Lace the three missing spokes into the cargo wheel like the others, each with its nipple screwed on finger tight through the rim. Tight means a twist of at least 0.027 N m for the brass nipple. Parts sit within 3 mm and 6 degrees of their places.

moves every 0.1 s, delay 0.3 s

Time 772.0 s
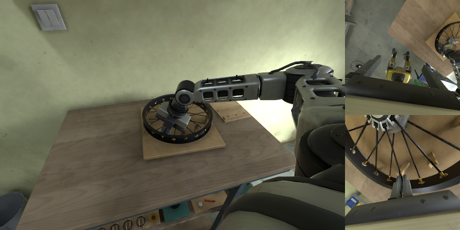C540 R493612356465593511586537465004e579544328 L435504290500600500578500562110e414482230 E461539

R500501500485506467500e451500528
R501501500482507460500e434501530
R502499499482506460500e426501525
R502498499482506462500
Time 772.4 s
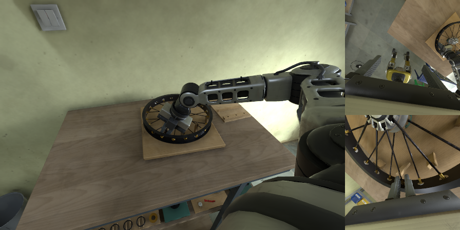C540 R493612355459590513584543467012e581543327 L435504290500600500578500562110e414482230 E461539

R502498499483506463500
R501498499485505467500
R501499498488504472500
R501499498493503482500
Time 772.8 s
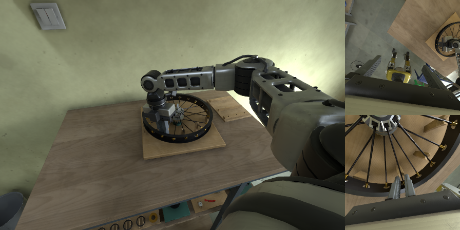C540 R494612355521596484585474455012e552543338 L435504290500600500578500562110e415482230 E461539

hold
R500500500500500499500
hold
R500501500
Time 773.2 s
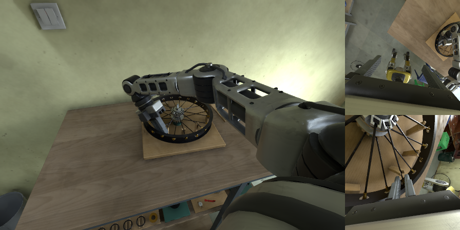C540 R494611355550580468568440458012e527547336 L435504290500600500578500562110e415482230 E461539

R500501500500500501488
R500501501504499509500
R499502502509497519500
R499502502513495528500e562488507
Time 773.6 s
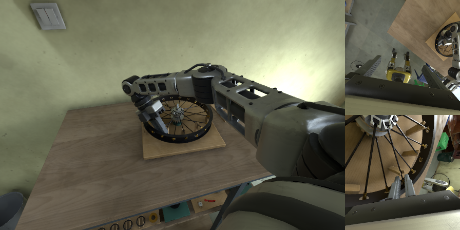C540 R494611355550580468568440458012e526547336 L435504290500600500578500562110e415482230 E461539

R498502502516495533500e572489500
R498501502517495536500
R498501502517494538500
R498501502518493540500
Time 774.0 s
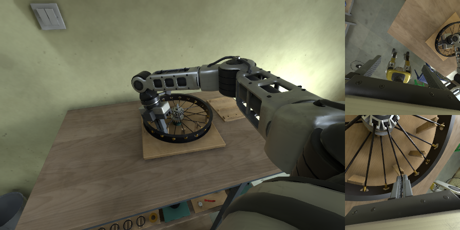C540 R494611355524596483585471455004e542544338 L435504290500600500578500562110e415482230 E461539

R498500502518493538500
R498500501515494532500
R499500501508497518514
R500501500498501496508
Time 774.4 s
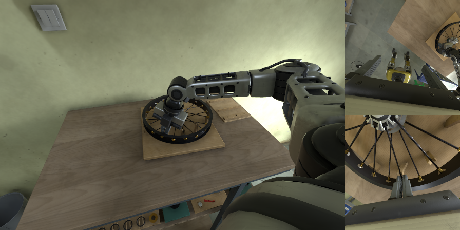C540 R493612356468594509587533464004e574543331 L435505290500600500578500562110e414483230 E461539

R501502499489504477500
R501501499484506466500e448502528
R502500499482506460500e431500530
R502499499482506460500e425500524
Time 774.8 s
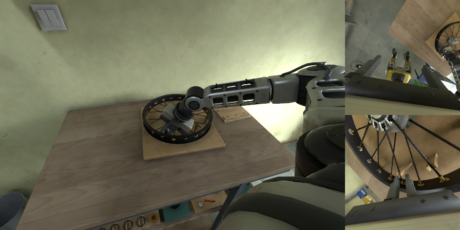C540 R493612356452586516581550470017e584543325 L435505290500600500578500562110e414482230 E461539

R502499499482506462500
R502498499483506464500
R502498499486505468500
R501499499490504475488
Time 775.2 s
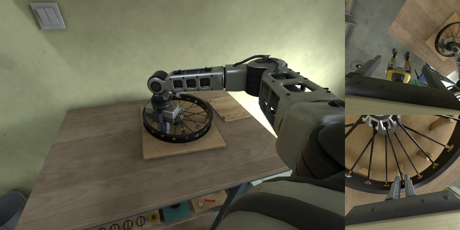C540 R494612355511599489588486456012e559543336 L435504290500600500578500562110e415482230 E461539

R500500499498501495500
R499501500507497516500
R499502502514495529500
R499502502516495534500e572491499
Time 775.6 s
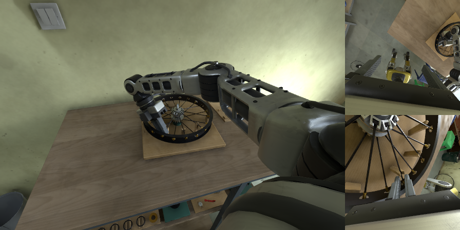C540 R494611355547583469571444457005e530546337 L435504290500600500578500562110e415482230 E461539

R498502502517494536500e575493490
R498502502518494538500
R498501502518493540500
R498500501517494537500
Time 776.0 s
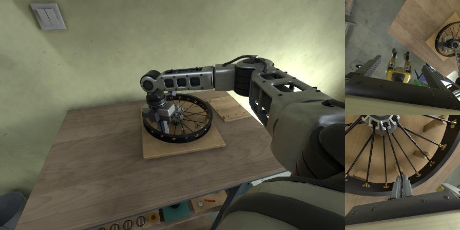C540 R494612355509599491589488456004e552543338 L435504290500600500578500562110e415482230 E461539

R499499501514495531514
R500500500506497513508
R501500500497501492500
R500501500488505475500
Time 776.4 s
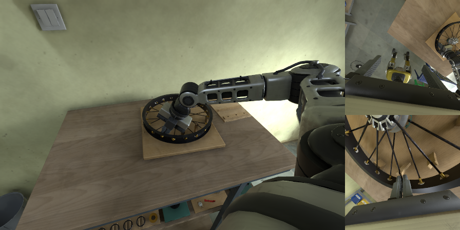C540 R493612356460591513584542467004e581543327 L435504290500600500578500562110e414482230 E461539

R501502500483506464500e442502530
R502501499481506459500
R503499499482506460500
R503499499483506462500
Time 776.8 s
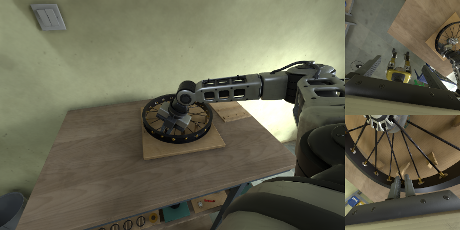C540 R493612355470595508588531463012e580543328 L435504290500600500578500562110e415482230 E461539

R502499499484506465500
R501498499486505469500
R501499499491503479488
R500500499501500499500
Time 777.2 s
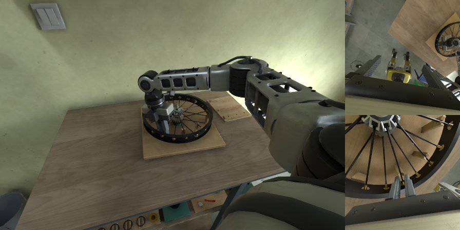C540 R494612355526595481584468455012e549544338 L435504290500600500578500562110e415482230 E461539

R499502501509497518500e542490505
R499503501514495530500
R499502501516495535500
R499502501517494537500
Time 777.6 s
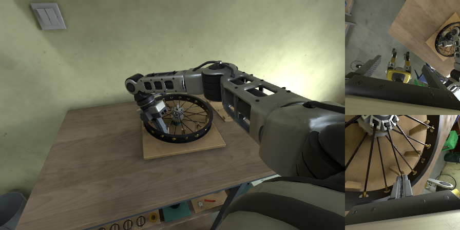C540 R494611355541588474576452456005e532546337 L435504290500600500578500562110e415482230 E461539

R498502501518493539500
R498501501518493540500
R498500501516494535500
R499500501513495527514
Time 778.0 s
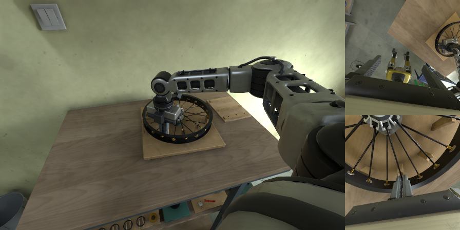C540 R493612355491600499591507458004e562544336 L435504290500600500578500562110e415482230 E461539

R500501500504498509508
R501501499494502488500
R500501500487505472500e459501524
R501502500483506462500e440500530
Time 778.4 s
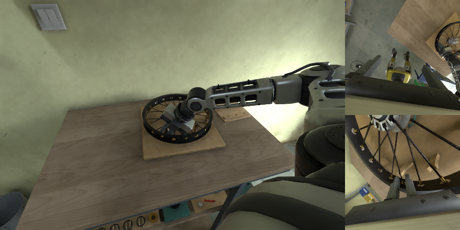C540 R493612356448583517579555472018e586543324 L435504290500600500578500562110e415482230 E461539

R502500499481507459500e427501528
R502499498482507461500e424502520
R502499499483506463500
R502498499484505465500
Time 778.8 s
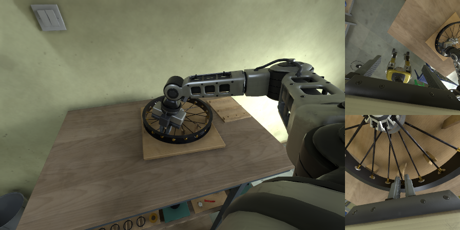C540 R493613355488599500591511459012e571544332 L435505290500600500578500562110e414482229 E461539

R501498499486505469500
R500499499493503483488
R500500500503499504500
R501501501510496522500
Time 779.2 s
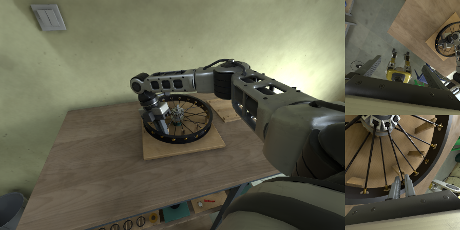C540 R494612355539589474577454456012e539545338 L435505290500600500578500562110e415482229 E461539

R499503502515495532500
R499502502517494535500
R498502502517494537500e575495487
R498502502518494539500e575496478
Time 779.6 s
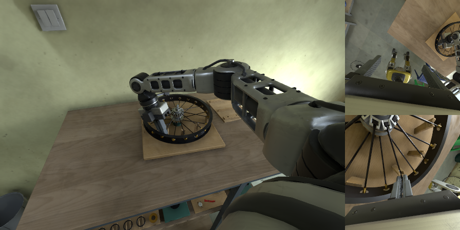C540 R494612355534591477580459456004e539546338 L435505290500600500578500562110e414483230 E461539

R498501502519493540500e568497472
R498501502516494535500
R499500501512495527500
R499500501507497515500
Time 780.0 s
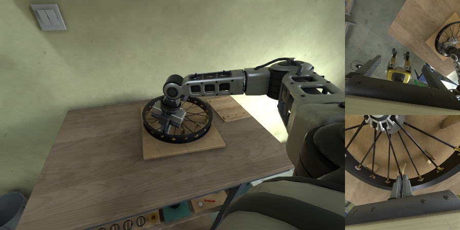C540 R493612356481598504590519460004e571543333 L435504291500600500578500562110e414482230 E461539

hold
hold
hold
R500502500495502490514
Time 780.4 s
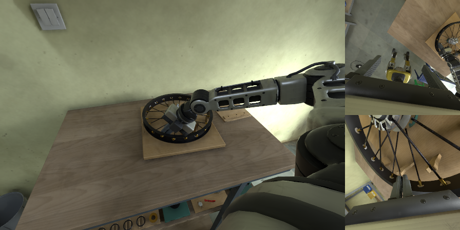C540 R492611356444581518576559474004e587542323 L435504290500600500578500562110e415482230 E461539

R501502500490504478508
R500502500485505468500
R501502499482506462500
R501500499482506460500e427500526
R502499499483506461500e424499518
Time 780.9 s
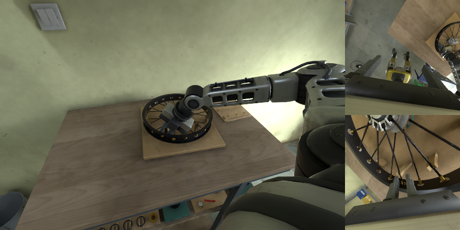C540 R493612356457589514583545468018e582543327 L435504290500600500578500562110e415482230 E461539

R502498499483506463500e423503509
R502499498484506466500e427507500
R501499498487505471488
R500499499495502487500
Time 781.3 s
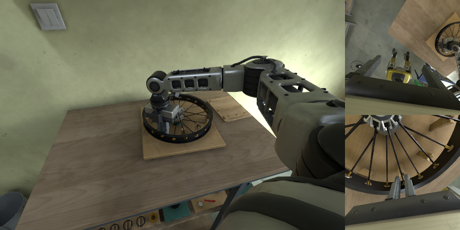C540 R493612356512599489588484456012e553544337 L435504290500600500578500562110e415482230 E461539

R499501500505498509500
R499502502512496525500
R498502502515495533500
R498502502517494536500
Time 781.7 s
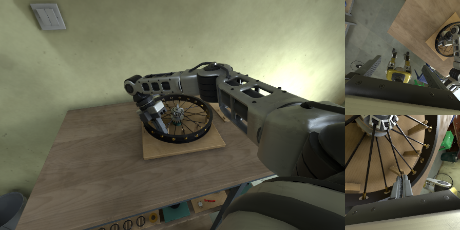C540 R494612355546583469571444457005e529547337 L435504290500600500578500562110e415482230 E461539

R497502502518494538500
R497502502518493540500
R497501501518493539500
R498500500515494533500
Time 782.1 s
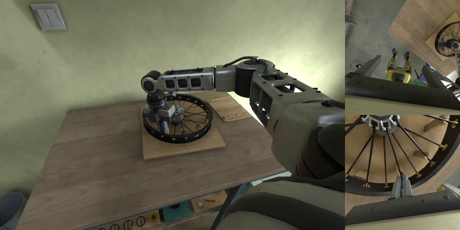C540 R494612355514598488588482455004e557544337 L435504290500600500578500562110e415482230 E461539

R499500499510496521515
R500501499500500500508
R501501500491503480500e474500517
R501501501485505467500e450500528
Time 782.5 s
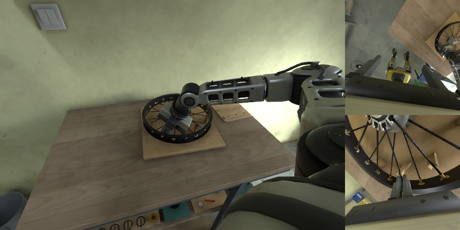C540 R492612356453587515581549469004e584543325 L435504290500600500578500562110e415482230 E461539

R502500500482506461500
R503499498481507460500
R503499498482506461500
R502499499483506463500
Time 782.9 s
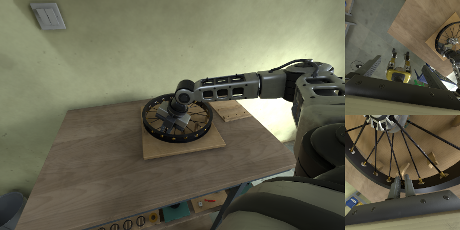C540 R493612356465593511586536465012e575543330 L435504290500600500578500562110e415482230 E461539

R501498499485505467500
R500498499488504473488
R500499499497501491500
R500501500506498512500e528492505
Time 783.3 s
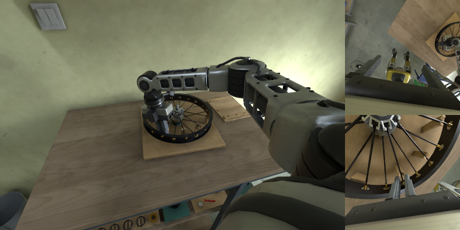C540 R494612355521596484586474455012e544545338 L435504290500600500578500562110e415482230 E461539

R499503501513496527500
R498503501516495534500
R498502502517494536500
R498502502517494538500
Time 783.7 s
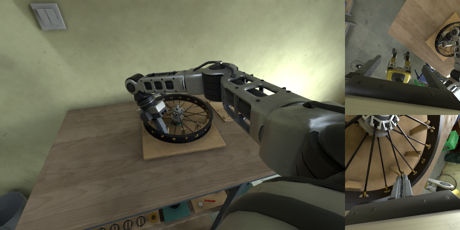C540 R494611355544585472574448457004e535545338 L435504290500600500578500562110e415482230 E461539

R498501501518493540500
R497500501518493538500
R498500501515495532500
R499500500508497518515
